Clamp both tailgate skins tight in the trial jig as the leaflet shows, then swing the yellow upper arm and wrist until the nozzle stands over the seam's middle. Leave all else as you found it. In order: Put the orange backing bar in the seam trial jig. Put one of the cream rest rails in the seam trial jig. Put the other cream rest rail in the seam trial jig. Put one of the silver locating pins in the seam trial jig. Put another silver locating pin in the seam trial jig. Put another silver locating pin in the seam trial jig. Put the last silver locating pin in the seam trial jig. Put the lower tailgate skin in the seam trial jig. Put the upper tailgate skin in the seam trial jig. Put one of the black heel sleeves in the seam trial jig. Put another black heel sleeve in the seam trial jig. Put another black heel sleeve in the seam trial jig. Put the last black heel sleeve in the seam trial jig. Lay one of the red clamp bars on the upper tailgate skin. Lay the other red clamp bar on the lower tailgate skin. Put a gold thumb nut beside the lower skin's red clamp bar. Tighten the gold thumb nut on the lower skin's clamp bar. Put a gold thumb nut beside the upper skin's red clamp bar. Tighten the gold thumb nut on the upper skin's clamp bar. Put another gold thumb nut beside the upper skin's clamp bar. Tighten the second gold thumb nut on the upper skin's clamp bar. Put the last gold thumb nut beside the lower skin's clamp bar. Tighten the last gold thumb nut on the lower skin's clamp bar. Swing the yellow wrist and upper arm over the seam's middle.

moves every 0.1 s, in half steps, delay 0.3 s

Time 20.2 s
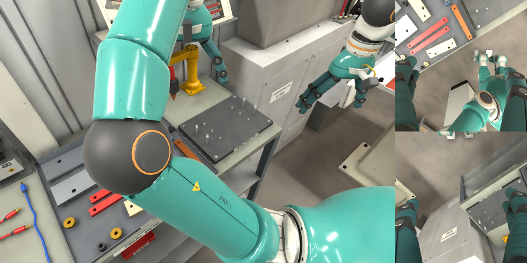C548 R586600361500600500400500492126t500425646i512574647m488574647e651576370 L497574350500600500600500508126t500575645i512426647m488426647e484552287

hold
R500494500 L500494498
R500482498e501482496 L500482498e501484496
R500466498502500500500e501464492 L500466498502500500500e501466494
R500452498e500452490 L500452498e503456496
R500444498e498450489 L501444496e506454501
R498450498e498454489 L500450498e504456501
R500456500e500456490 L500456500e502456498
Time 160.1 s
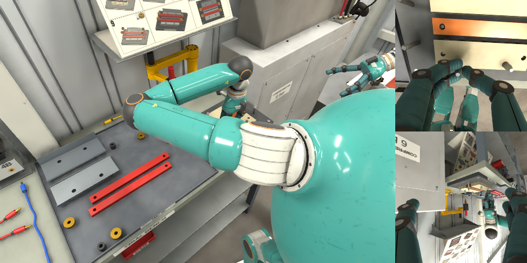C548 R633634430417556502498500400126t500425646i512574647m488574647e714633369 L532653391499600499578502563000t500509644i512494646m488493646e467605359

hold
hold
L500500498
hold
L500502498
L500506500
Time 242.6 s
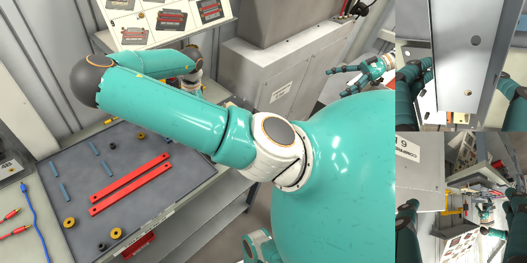C548 R633634430417556502498500400126t500425646i512574647m488574647e714633370 L500647395501600498435502576080t500548645i512451647m488451647e459565338

L530500527
L530500527
L532500528
L532498528
L530498527
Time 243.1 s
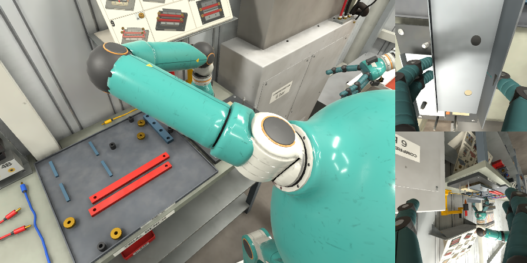C548 R633634430417556502498500400126t500425646i512574647m488574647e714633370 L508648402501600498435502576080t500548645i512451647m488451647e463565349

L529498529
L526498527
L515498517e513494519
hold
hold
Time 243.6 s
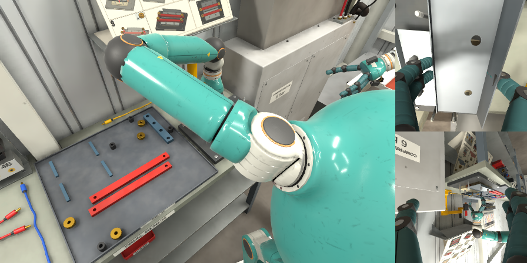C548 R633634430417556502498500400126t500425646i512574647m488574647e714633370 L516648410501600498436502576080t500548645i512451647m488451647e468566359

hold
L507498505
L514498511
L516500513
L512502512
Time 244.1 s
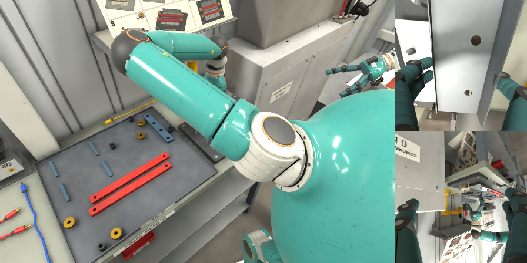C548 R633634430417556502498500400126t500425646i512574647m488574647e714633370 L517648411501600498435502576080t500548645i512451647m488451647e469566360

L510502512
L512500510
L512502510
L511504508
L507504507
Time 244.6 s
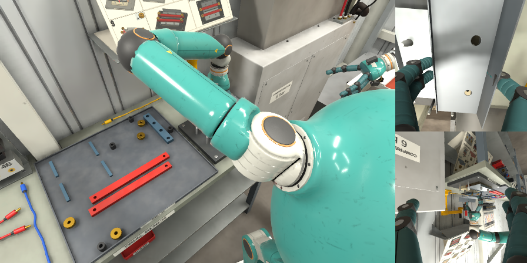C548 R633634430417556502498500400126t500425646i512574647m488574647e714633370 L521649415501600498435502576080t500548645i512451647m488451647e472566364

L503504505
L504506503
L504508501
L502510500
L500508500
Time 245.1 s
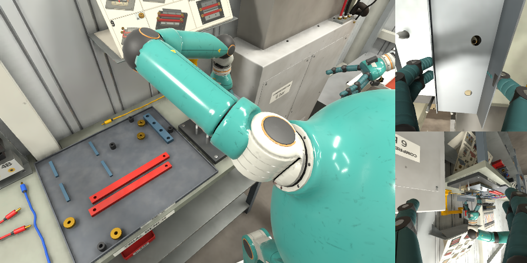C548 R633634430417556502498500400126t500425646i512574647m488574647e714633370 L523650417501600498435502576080t500548645i512452647m488451647e473568367

L500504500
L500502500
hold
hold
hold
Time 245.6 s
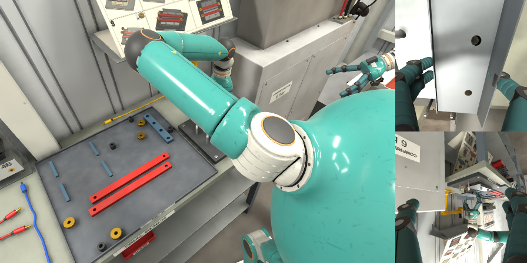C548 R633634430417556502498500400126t500425646i512574647m488574647e714633370 L523653417501600498436502576080t500549645i512452647m488451647e474569367

L500498502498500498500
L500500502496500497500
L500502502494500497500
L502502502495500495500
L502500502495500495500
L500502502494500497500
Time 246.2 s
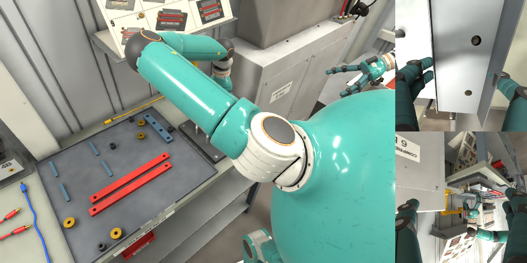C548 R633634430417556502498500400126t500425646i512574647m488574647e714633370 L523653417503600495436505576080t500549645i512452647m488451647e474570368

L500502502494500497500
L502502502496500497500
L502500500498500498500
hold
hold
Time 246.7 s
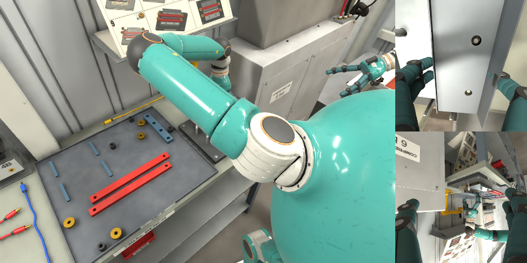C548 R633634430417556502498500400126t500425646i512574647m488574647e714633370 L523654418507599491436511576080t500549645i512452647m488451647e474571369

hold
L502500502
L500502500
L500502500
L500502500
L500502500
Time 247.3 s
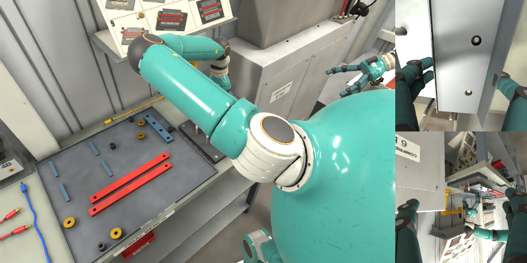C548 R633634430417556502498500400126t500425646i512574647m488574647e714633370 L524655418507599490436512576080t500549645i512452647m488451647e474572369

L500504500
L500504500
L500504500
L498504500
L498504500
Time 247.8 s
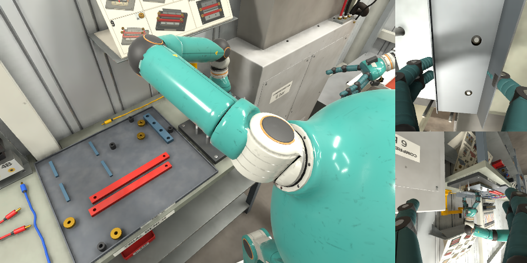C548 R633634430417556502498500400126t500425646i512574647m488574647e714633370 L524656418507599490436512576080t500549645i512452647m488451647e474573369

L500504500
L500504500
L500504500
L500502500
hold
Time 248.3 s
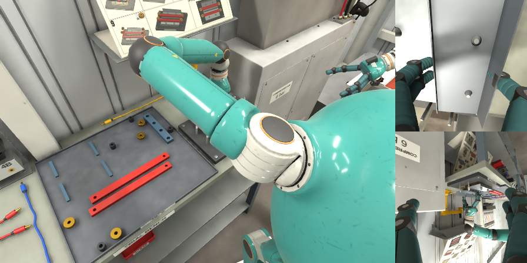C548 R633634430417556502498500400126t500425646i512574647m488574647e714633370 L523658418507599490436512576080t500549645i512452647m488451647e474573369

hold
L500500498t500489500i500511499m500511500
Lt500496500i500504500m500504500
L500498500t500501500i500499500m500499500
Lt500502500i500498500m500498500
Lt500503500i500497500m500497500
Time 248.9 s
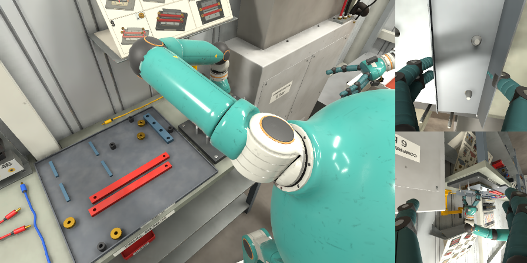C548 R633634430417556502498500400126t500425646i512574647m488574647e714633370 L524658417507599490436512576081t500549645i512451647m488451647e474574369

Lt500504500i500495500m500495500
Lt500506500i500494500m500495500
Lm500496500
hold
hold
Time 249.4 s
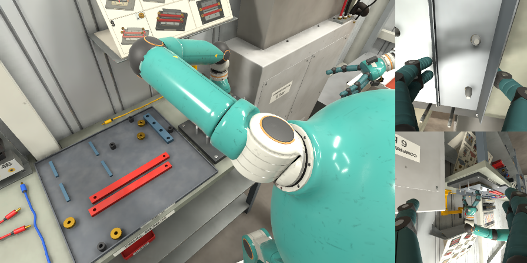C548 R633634430417556502498500400126t500425646i512574647m488574647e714633370 L524658418507599490436512576090t500554645i512447647m488446647e474574369

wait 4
L500498500
L500494502
L500486502
L500480502
L494478499
L489478496500500502500
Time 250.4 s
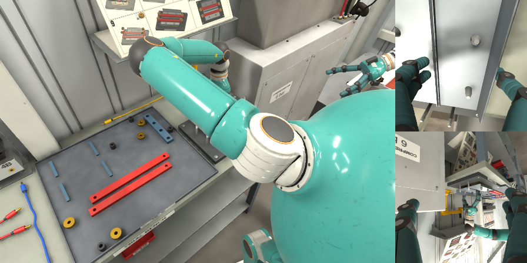C548 R633634430417556502498500400126t500425646i512574647m488574647e714633370 L524657418507599490436512576095t500557645i512444647m488444647e474573369

L485478491502500502500
L484478487504502503500
L482484485504502503500e488478478
L482488487504500503500e489482480
L488490490504500503500
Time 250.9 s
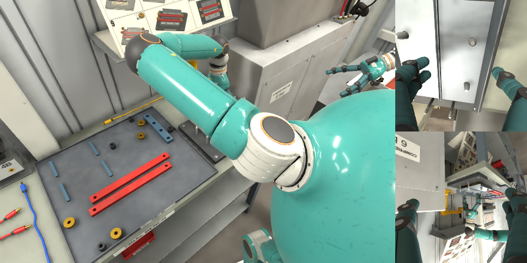C548 R633634430417556502498500400126t500425646i512574647m488574647e714633370 L521651417506599492436510576095t500557645i512444647m488444647e472570366

L491494494
hold
hold
L500500500
hold
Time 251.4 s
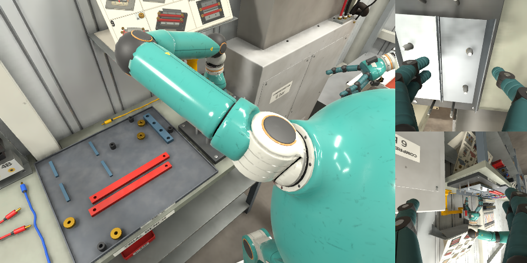C548 R633634430417556502498500400126t500425646i512574647m488574647e714633369 L517648414504600494436507577095t500557645i512444647m488444647e470567362

Lt500492500i500504500m500504500
L494500497t500484500i500512500m500511500
L487500492t500486500m500512500
L477500482502502500500t500492500i500512500m500512500
L468500474i500512500m500512500
L459502468t500499500i500512500m500512500
L453502467502500502500t500496500i500512500m500512500
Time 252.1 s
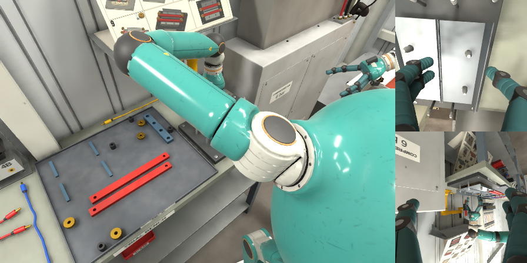C548 R633634430417556502498500400126t500425646i512574647m488574647e714633369 L515648412504600495437506577070t500543645i512456647m488456647e468567359

L453502465t500491500i500512500m500512500
L455500466t500488500i500505500m500505500
L455500466502502500500t500488500i500505500m500505500
L455502468t500499500
L454504472502500502500t500495499i500508499m500508499
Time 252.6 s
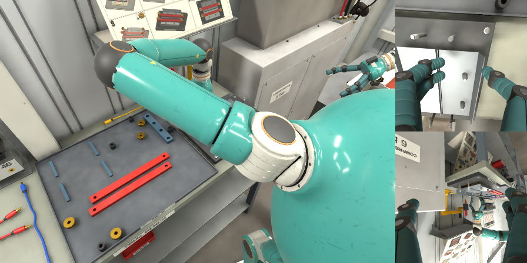C548 R633634430417556502498500400126t500425646i512574647m488574647e714633369 L504649404503600496437505577049t500537645i512471647m488471647e461567346

L455508476t500498500i500501500m500501500
L458512483t500492499i500504499m500504499
L465514492t500498500i500499500m500499500
L470518497t500497499i500503499m500503499
L472520499t500500501i500499501m500499501
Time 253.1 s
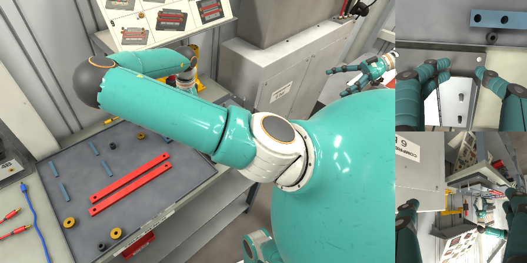C548 R633634430417556502498500400126t500425646i512574647m488574647e714633369 L491650395502600498437503578034t500528645i512476646m488476646e457567334

L473520503
L474520508
L476516512i500499500m500499500
L479514515e503500509
L481512517e504500515
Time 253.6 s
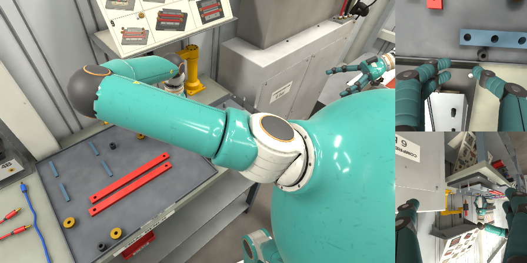C548 R633634430417556502498500400126t500425646i512574647m488574647e714633369 L483655396502600497437503578033t500526646i512476647m488476647e456569333

L482508521
L484508520
L487514514
L490510510
L493510507
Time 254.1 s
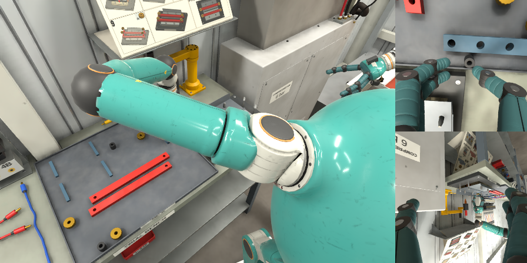C548 R633634430417556502498500400126t500425646i512574647m488574647e714633369 L477659400502600497437503578033t500526646i512476647m488475647e457570336

L497510504
L500506502
L500504502
hold
hold
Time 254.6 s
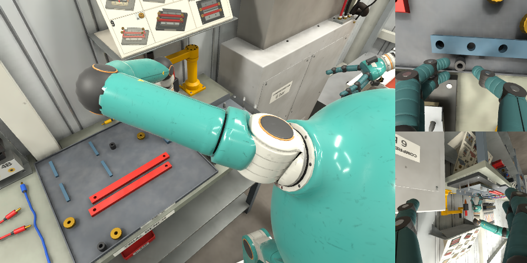C548 R633634430417556502498500400126t500425646i512574647m488574647e714633369 L476661402502600497437503578033t500526646i512476647m488475647e457572338

hold
L500504498
L500506498
L502506498
L504504501
L504506501
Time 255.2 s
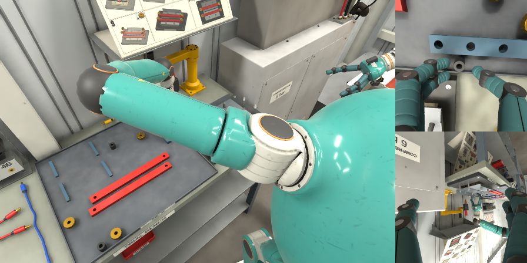C548 R633634430417556502498500400126t500425646i512574647m488574647e714633369 L476662402502600497437503578033t500526646i512476647m488475647e457572338

L502506500
L500508500
L500508500
L500506500
L500506500
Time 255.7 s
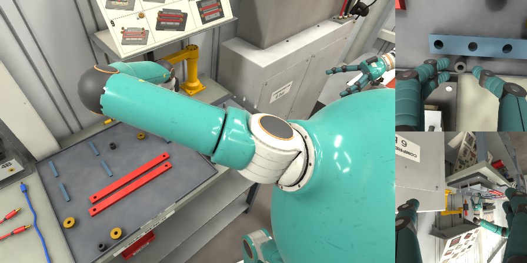C548 R633634430417556502498500400126t500425646i512574647m488574647e714633369 L476664402502600497437503578033t500526646i512476647m488475647e457573339

L500506502
L500506502
hold
L500506500
hold
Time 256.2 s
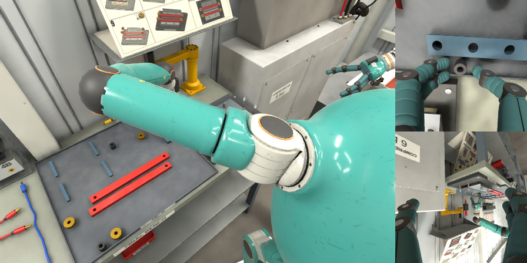C548 R633634430417556502498500400126t500425646i512574647m488574647e714633369 L476665402502600497437504578033t500526646i512476647m488475646e457573339

hold
L500508502m500501501
L500510502
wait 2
Lt500494500i500505500m500504501
hold
Lt500494500i500505500
Lt500494500i500505500m500505501
Lt500494500i500505500m500505500
Lt500494500i500505500m500500501
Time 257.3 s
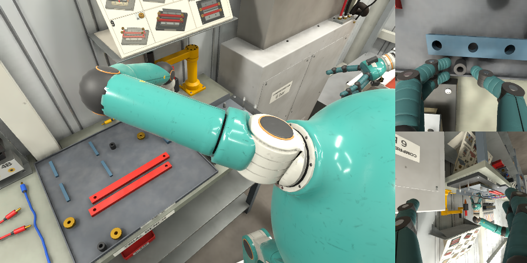C548 R633634430417556502498500400126t500425646i512574647m488574647e714633369 L477665402503600497437504578026t500521646i512479647m488476646e457573340

Lt500494500i500505500m500499500
Lt500498499i500502499m500501500
Lt500495497i500505498m500506499
Lt500492495i500509496m500510498
Lt500490495
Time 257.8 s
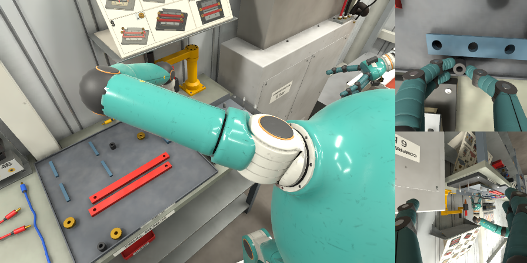C548 R633634430417556502498500400126t500425646i512574647m488574647e714633369 L477665402503600497437504578018t500514646i512483647m488475646e457573340

Li500510496
Lt500492497i500511496m500501501
Li500512496
Lm500498501
hold
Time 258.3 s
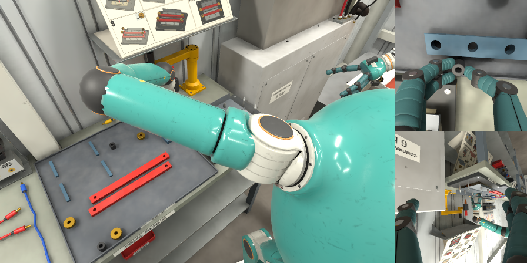C548 R633634430417556502498500400126t500425646i512574647m488574647e714633369 L477666403502600497437503578011t500512644i512483646m488484644e457574340

L498504498
L498502498
L498498498
L498496498
L498494500t500495498i500510497m500501500
L500492500t500498500i500507498m500499501
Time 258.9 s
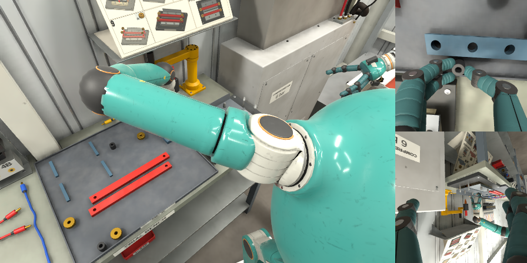C548 R633634430417556502498500400126t500425646i512574647m488574647e714633369 L476665402502600497437503578012t500512644i512483646m488483645e457573339

L502490498t500499500m500498501
L505488497
L509484495t500497499i500506498
L511482494
L514482490
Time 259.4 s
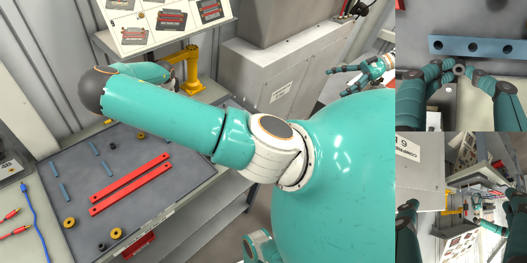C548 R633634430417556502498500400126t500425646i512574647m488574647e714633369 L477663402502600498437503578014t500514645i512484647m488481646e457573338

L518482491
L521482494
L523480494
L526480492
L528478493
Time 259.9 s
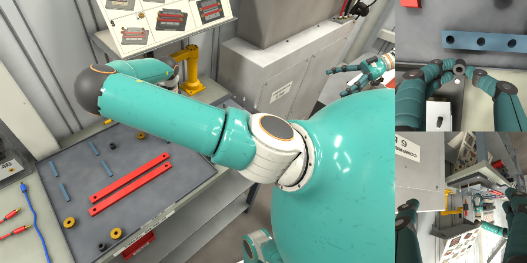C548 R633634430417556502498500400126t500425646i512574647m488574647e714633369 L481658400502600498437503578015t500514645i512484647m488481646e457570336

L526478492
L525480494
L523484494e504486501
L523488496
L523490496
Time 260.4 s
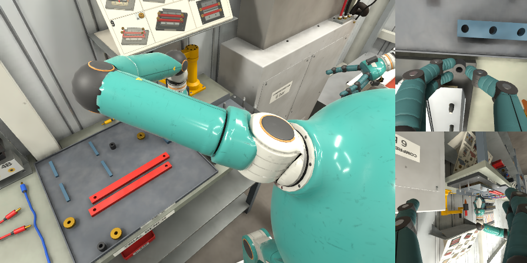C548 R633634430417556502498500400126t500425646i512574647m488574647e714633369 L488652398502600498437503578015t500514645i512484647m488481646e457568336

L523492496
L523496496
L523496496
L523498496
L521500496
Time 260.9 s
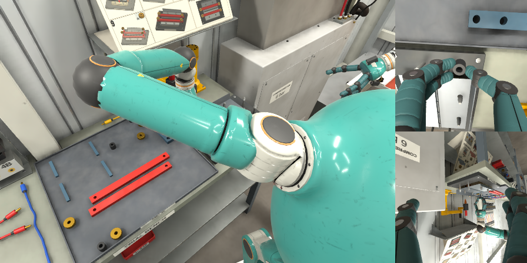C548 R633634430417556502498500400126t500425646i512574647m488574647e714633370 L494650397502600498437503578015t500514645i512484647m488481646e458566337

L519500497
L514500498
L513500498
L508500499
L506502501
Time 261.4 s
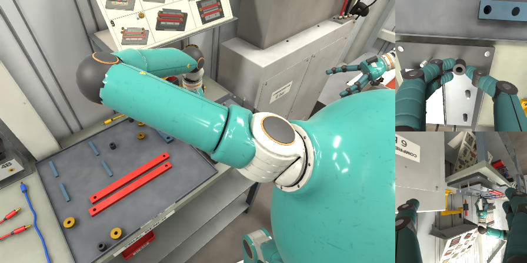C548 R633634430417556502498500400126t500425646i512574647m488574647e714633370 L500649396502600497437503578015t500514645i512484647m488481646e459566339

hold
L500502500
hold
hold
hold
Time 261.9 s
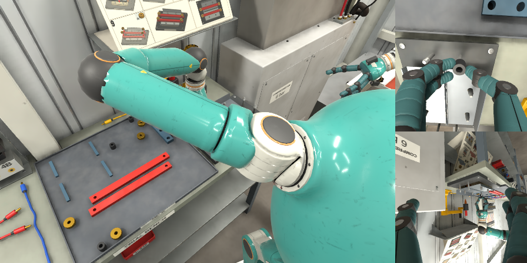C548 R633634430417556502498500400126t500425646i512574647m488574647e714633370 L501650396502600497437503578015t500514645i512484647m488481646e459566340

L500500498502500498500
L502500498503500496500
L502500498503500494500
L500500500503500494500
L500502498503500494500
L500502498503500494500
hold
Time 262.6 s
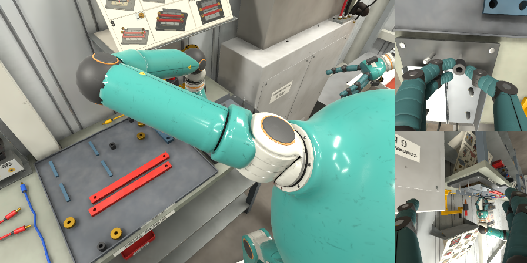C548 R633634430417556502498500400126t500425646i512574647m488574647e714633370 L501650396505600499437503578015t500514645i512484647m488481646e458567338

hold
L500502500
L500504500
L500504500
L498504500
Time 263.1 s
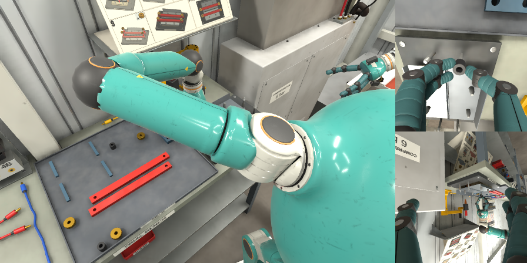C548 R633634430417556502498500400126t500425646i512574647m488574647e714633370 L502650396508600501437504578015t500514645i512484647m488481646e457567337

hold
L500504500
hold
L502504500
L500506502
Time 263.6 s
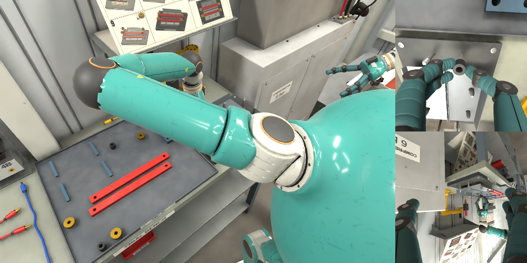C548 R633634430417556502498500400126t500425646i512574647m488574647e714633370 L501651396508600501437504578015t500514645i512484647m488481646e457567337

L500506502
hold
hold
hold
L500506500
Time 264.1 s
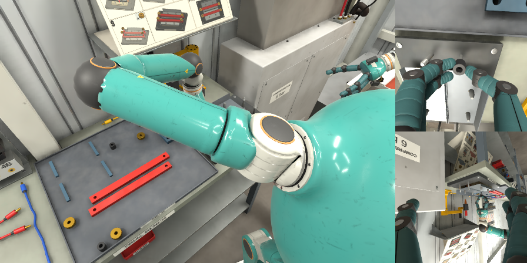C548 R633634430417556502498500400126t500425646i512574647m488574647e714633370 L501653396508600501437504578015t500514645i512484647m488481646e457568337

L502510500
L500512500
L498512498
L498514498
L500514500
L500512500
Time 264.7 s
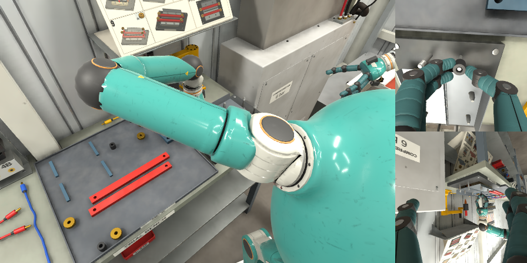C548 R633634430417556502498500400126t500425646i512574647m488574647e714633370 L501655396508600501437504578015t500514645i512484647m488481646e457569338

L500510500
L500510500
L500512500
L500512500
L500510502
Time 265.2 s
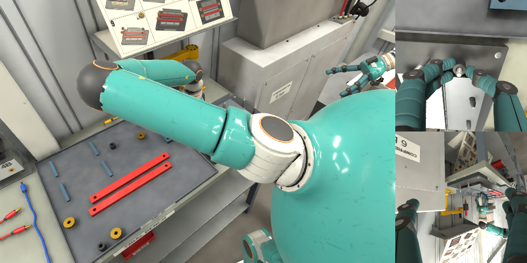C548 R633634430417556502498500400126t500425646i512574647m488574647e714633370 L501658396508600501437504578015t500514645i512484647m488481646e457570339

L500506502
hold
hold
Lt500497499i500505498
Lt500499500i500502500
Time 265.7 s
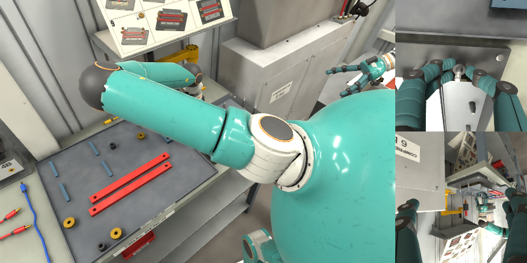C548 R633634430417556502498500400126t500425646i512574647m488574647e714633370 L501661396508600501437504578015t500514645i512484647m488481646e457571340

Lt500501500i500499500m500499500
Lt500502500i500498500m500497500
Lt500504500i500497500m500496500
Lt500505500i500496500m500495500
Lt500509500i500494500m500494501
Lm500497501
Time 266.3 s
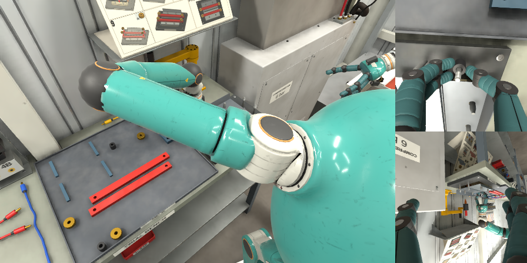C548 R633634430417556502498500400126t500425646i512574647m488574647e714633370 L501661396508600501437504578018t500516646i512482647m488479646e457571340

Lm500500501
Li500498500
hold
hold
hold
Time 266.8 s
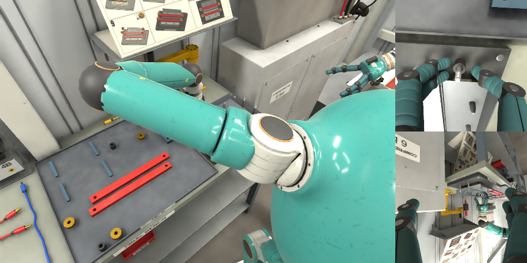C548 R633634430417556502498500400126t500425646i512574647m488574647e714633370 L501661396508600501437504578032t500525646i512476647m488475647e457571340

L500498498
L498494498
L496492497
L493490495
L489490492
L480492488
L471494483
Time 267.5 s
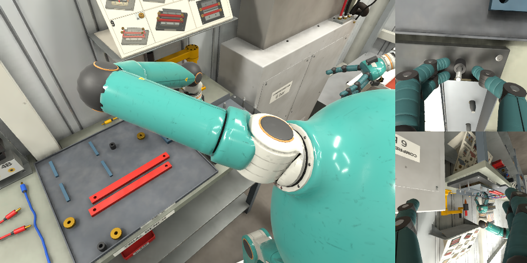C548 R633634430417556502498500400126t500425646i512574647m488574647e714633370 L500659395508600501437504578032t500525646i512476647m488475647e457570338

L464494475
L458492472
L452494475
L445498478498500502500
L439502479
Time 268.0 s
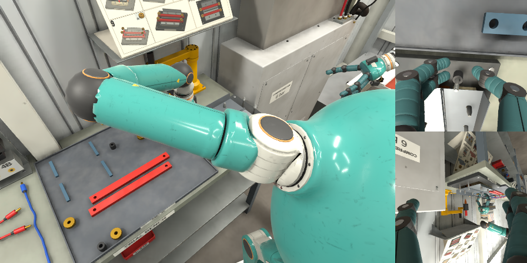C548 R633634430417556502498500400126t500425646i512574647m488574647e714633370 L492657390508600501437504578032t500525646i512476647m488475647e455569328

L436504481498500502500
L436504481497500504500
L436504481
L438500481499500504500
L441500480
